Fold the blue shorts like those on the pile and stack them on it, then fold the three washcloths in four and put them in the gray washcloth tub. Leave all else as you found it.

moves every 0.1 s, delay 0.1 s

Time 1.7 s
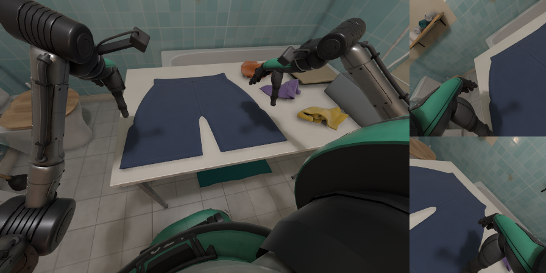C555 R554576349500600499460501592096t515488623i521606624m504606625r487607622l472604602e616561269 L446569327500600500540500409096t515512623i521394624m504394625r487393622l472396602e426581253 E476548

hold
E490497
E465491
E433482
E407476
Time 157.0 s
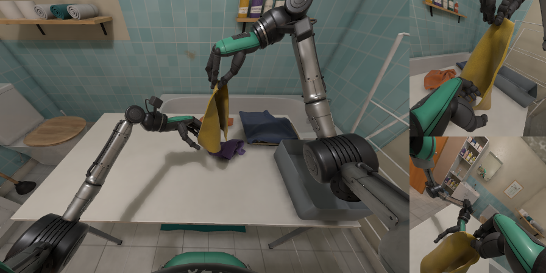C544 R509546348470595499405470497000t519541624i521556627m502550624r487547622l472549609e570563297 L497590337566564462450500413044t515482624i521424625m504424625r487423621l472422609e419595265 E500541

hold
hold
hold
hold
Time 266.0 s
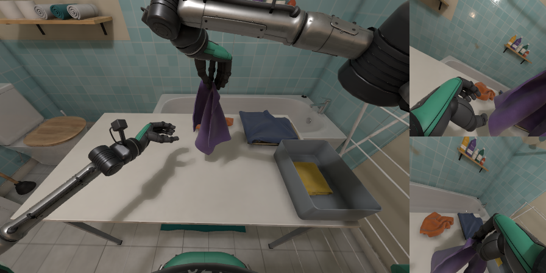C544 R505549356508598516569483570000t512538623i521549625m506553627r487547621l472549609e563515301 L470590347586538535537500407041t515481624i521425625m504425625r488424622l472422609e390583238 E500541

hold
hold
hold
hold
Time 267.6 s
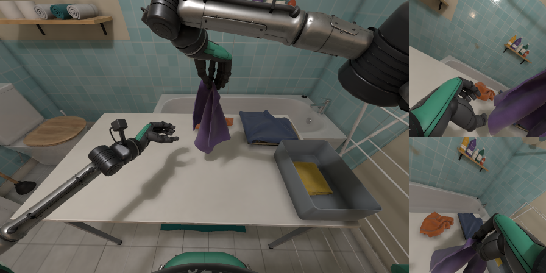C544 R505549356508598516569483570000t512538623i521549625m506553627r487547621l472549609e563515301 L470590347586538535537500407041t515481624i521425625m504425625r488424622l472422609e390583238 E500541

hold
hold
hold
hold
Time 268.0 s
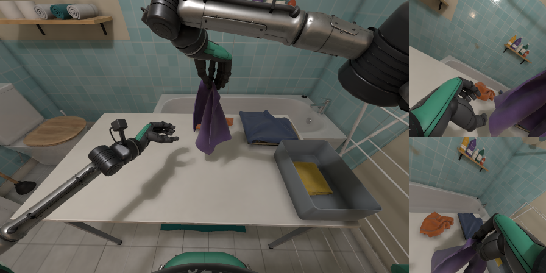C544 R505549356508598516569483570000t512538623i521549625m506553627r487547621l472549609e563515301 L470590347586538535537500407041t515481624i521425625m504425625r488424622l472422609e390583238 E500541

hold
hold
hold
hold
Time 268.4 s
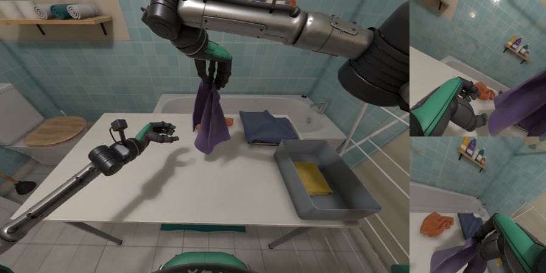C544 R505549356508598516569483570000t512538623i521549625m506553627r487547621l472549609e563515301 L470590347586538535537500407041t515481624i521425625m504425625r488424622l472422609e390583238 E500541

hold
L502498495t500498500i500502500m500502500r500502500l501503500
L505495490500499500500t500496500m500501500r500503500
L508493485500498500500t501488498i500506499m500503499l500502500
L510491481500497500500t500498500i500502500m500501500
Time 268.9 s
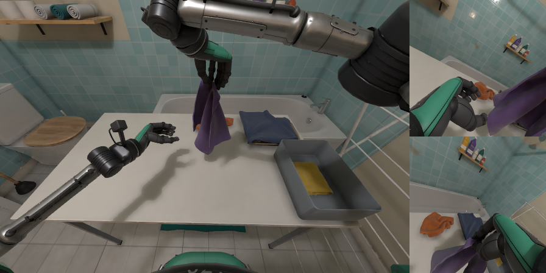C544 R505549356508598516569483570000t512538623i521549625m506553627r487547621l472549609e563515301 L472589344586538535538500408037t515478624i521427625m504427625r488426622l473425609e391585235 E500541

L512491481500497500500t500503500
L514491482500497500500i500498501
L515493484500497501500i500499500
L515495486500497501500e514512494
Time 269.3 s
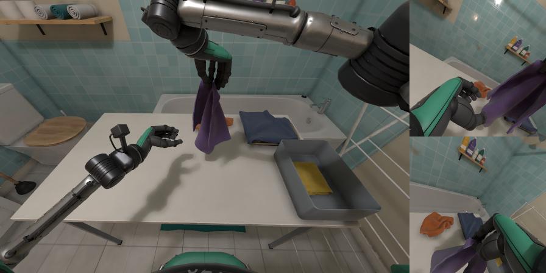C544 R505549356508598516569483570000t512538623i521549625m506553627r487547621l472549609e563515301 L477585336584538539543500410036t515479624i521428626m504427625r488427622l472425609e397591230 E500541

L516496489500497500500e515512496
L516497490500497500500
L517498491500496501500
L520499492499496501500
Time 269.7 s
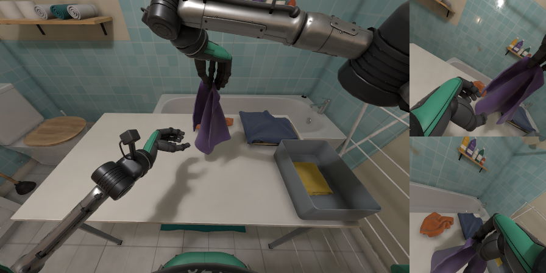C544 R505549356508598516569483570000t512538623i521549625m506553627r487547621l472549609e563515301 L483584331581539544547500412037t515479624i521428625m504427625r488427622l472425609e405597228 E500541

L522500494499497501500
L523501495500497501500
L523501497500496500500
L522500500500496500500e527511505
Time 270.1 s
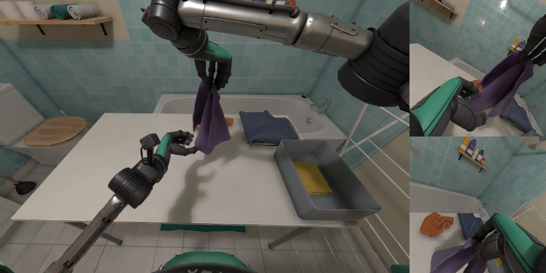C544 R505549356508598516569483570000t512538623i521549625m506553627r487547621l472549609e563515301 L492585329578540548552500415037t515479624i521428625m504427625r488427622l472425609e417603228 E500541

L520501503e520508509
L518503506
L517506509
L516508511
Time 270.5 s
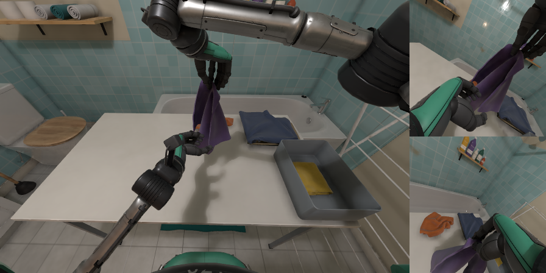C544 R505549356508598516569483570000t512538623i521549625m506553627r487547621l472549609e563515301 L501586331577540550555500416037t515479624i521428625m504427625r488427622l472425609e426606232 E500541

L513507510
L509505508
L504502505
hold
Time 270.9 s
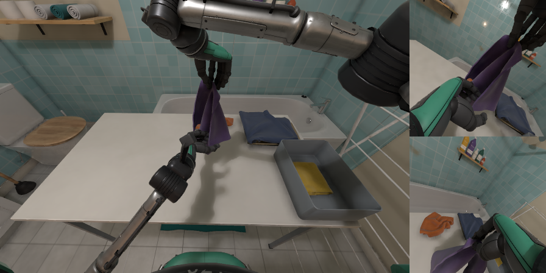C544 R505549356508598516569483570000t512538623i521549625m506553627r487547621l472549609e563515301 L506589335577540550554500416037t515479624i521428625m504427625r488427622l472425609e430607235 E500541

hold
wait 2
Lt500498500i500502500m500503500r500503500l500503500
Lt500496500i500505500m500505500r500505500l500505500
Lt500496500m500505500r500505500l500505500
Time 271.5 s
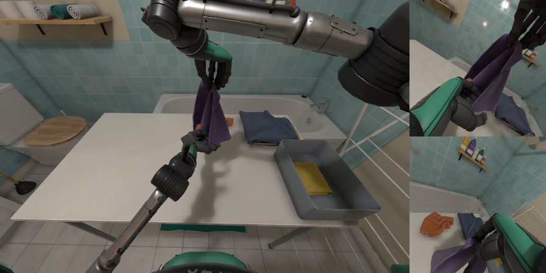C544 R505549356508598516569483570000t512538623i521549625m506553627r487547621l472549609e563515301 L506589336577540550554500416035t515478624i521429625m504429625r488428622l472427609e430607235 E500541

Lt500496500i500505500m500505500r500505500l500505500
Lt500497500i500505500m500505500r500505500l500505500
Lt500497500i500505500m500505500r500505500l500505500
Lt500497500i500505500m500505500r500505500l501505500
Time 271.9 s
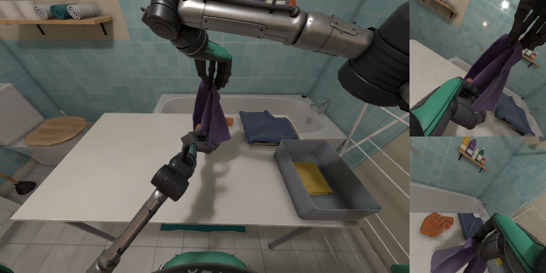C544 R505549356508598516569483570000t512538623i521549625m506553627r487547621l472549609e563515301 L506589336577540550554500416025t515474624i521434625m504435625r488434622l472432609e430607235 E500541

Lt500496500i500505500m500505500r500505500l501505500
Li500505500m500505500r500505500l500505500
Lt500496500i500505500m500505500r500505500l500505500
Lt499496500i500505500m500505500r500505500l500505500
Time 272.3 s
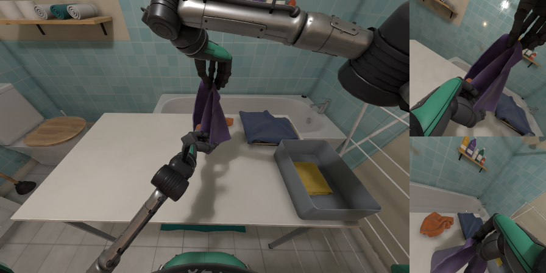C544 R505549356508598516569483570000t512538623i521549625m506553627r487547621l472549609e563515301 L506589336577540550554500416013t516470624i521441625m504442625r488441622l472440609e430607235 E500541

Lt499496500i500505500m500505500r500505500l500505500
Lt500496500i500506500m500505500r500505500l500505500
Lt500496500i500506500m500505500r500506500l500505500
Lt500495500i500506499m500505500r500506500l500505500
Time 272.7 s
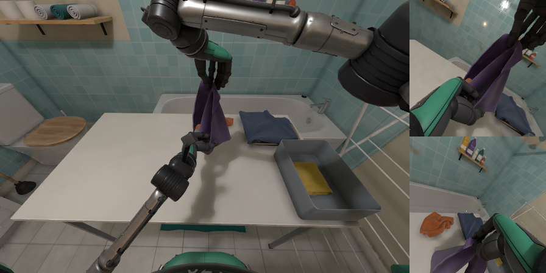C544 R505549356508598516569483570000t512538623i521549625m506553627r487547621l472549609e563515301 L506589336577540550554500416004t515466624i521447626m504447626r488447622l472445609e430607235 E500541

Lt500495500i500505498m500505500l500505500
Lt500493500
Lt501489497i499507498m500504498
Lt503472488i497516493m501509495
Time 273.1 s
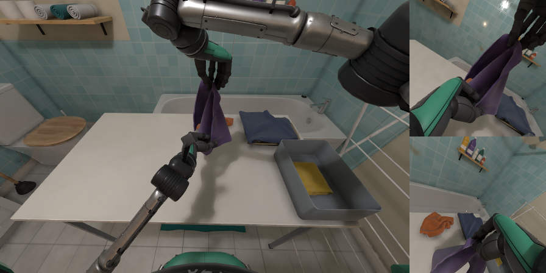C544 R505549356508598516569483570000t512538623i521549625m506553627r487547621l472549609e563515301 L506589336577540550554500416000t514465626i522449626m504451627r488452622l472451609e430607235 E500541

Lt506458477i496525488m502513492
Lt507455473i495526486m502514491
Lm502514492
hold
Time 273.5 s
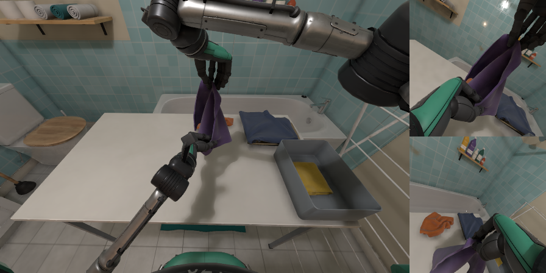C544 R505549356508598516569483570000t512538623i521549625m506553627r487547621l472549609e563515301 L506589336577540550554500416000t513463625i522452625m503452626r488453622l472452609e430607235 E500541

hold
Lt508455473
hold
hold
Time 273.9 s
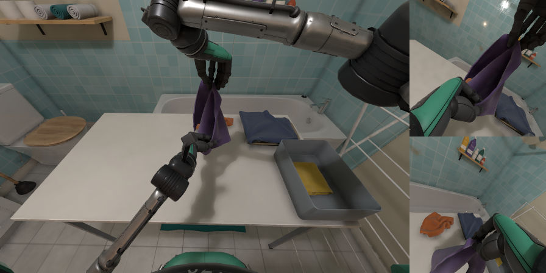C544 R505549356508598516569483570000t512538623i521549625m506553627r487547621l472549609e563515301 L506589336577540550554500416000t513462625i522451625m504452626r488453622l472452609e430607235 E500541

hold
hold
hold
hold
